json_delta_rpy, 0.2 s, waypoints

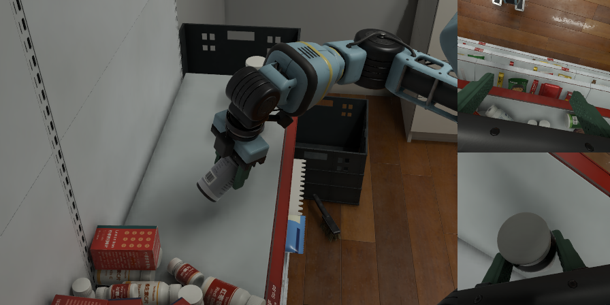R 601 -240 90, 24 -13 -96, -67 70 -26, 53. L 322 320 229, 0 0 -100, 0 100 0, 110. Camera 459 582 806, 13 -77 -62, -99 -15 -3

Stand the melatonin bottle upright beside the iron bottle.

{"right": {"position": {"x": -2.7, "y": -33.3, "z": 0.2}, "rotation": {"roll": -8.4, "pitch": 8.4, "yaw": 6.2}, "grip": 0.36}, "left": {"position": {"x": 0.1, "y": 0.1, "z": -1.2}, "rotation": {"roll": 0.0, "pitch": 0.1, "yaw": 0.0}}}
